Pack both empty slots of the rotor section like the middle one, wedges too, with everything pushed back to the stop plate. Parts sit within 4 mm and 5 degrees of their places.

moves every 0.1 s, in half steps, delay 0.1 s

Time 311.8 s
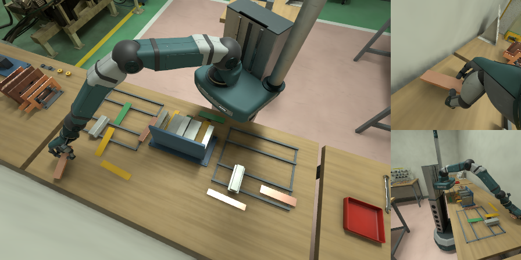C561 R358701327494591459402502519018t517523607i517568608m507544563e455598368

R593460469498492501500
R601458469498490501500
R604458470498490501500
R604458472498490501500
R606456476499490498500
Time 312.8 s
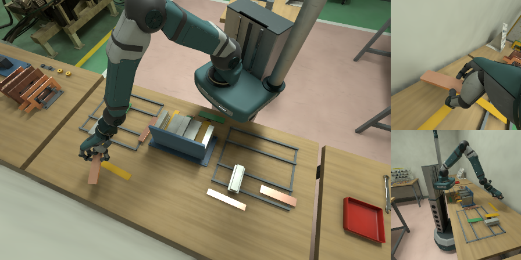C561 R407681316498590456400499503018t517523607i517568608m506545563e479561364

R608454496498488501500
R608456500498488501500
R607456505497490499500
R606454507497490499500
R602456510499488498500
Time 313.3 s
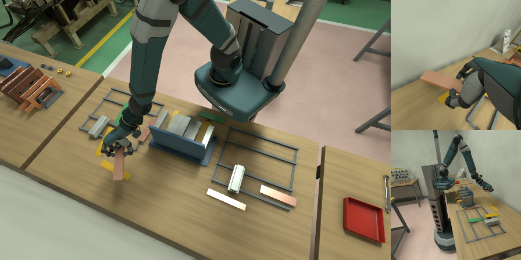C561 R434670316501589455400498494018t517523607i517568608m506545563e496547368

R590460512499490498500
R571470510497492499500
R542482505
hold
hold
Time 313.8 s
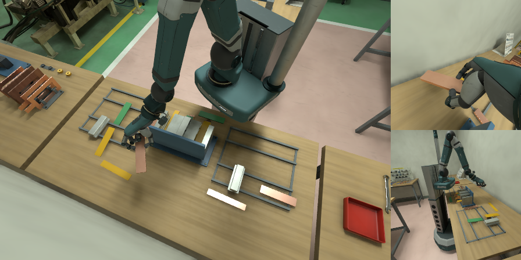C561 R454662319504589454401498487018t517523607i517568608m506545563e510539375

hold
hold
hold
B499500499
B495500496
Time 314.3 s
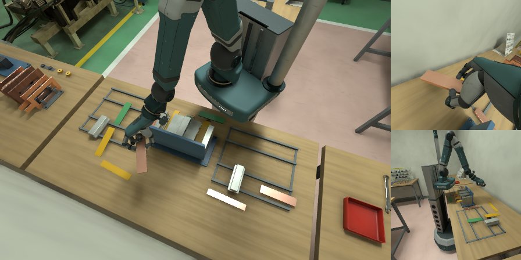C561 R454662319505589454401499487018t517523607i517568608m506545563e511539375

B490500491
B484500485
B479500479
B473501473
R501496502 B468501468
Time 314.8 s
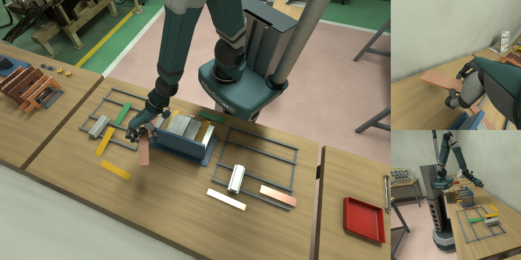C561 R456662327503589454400499491018t517523607i517568608m506545563e514539380

B462501464
B457502461
B453502456
R501498502500500500500 B449502453
B445503450
